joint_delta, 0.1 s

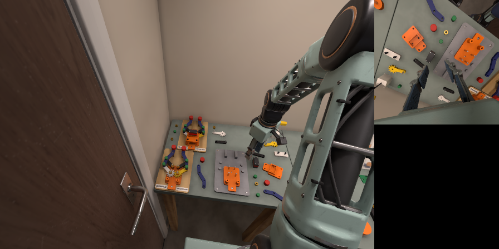R joints 14 36 6 111 -6 34 -50, 483 -74 892, -1 0 -100, -72 70 1, 52. Torso joints 400. Base. Camera -1 146 1537, 68 10 -73, 14 -99 0

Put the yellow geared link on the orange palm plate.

R533522524459475519414496 B500500500
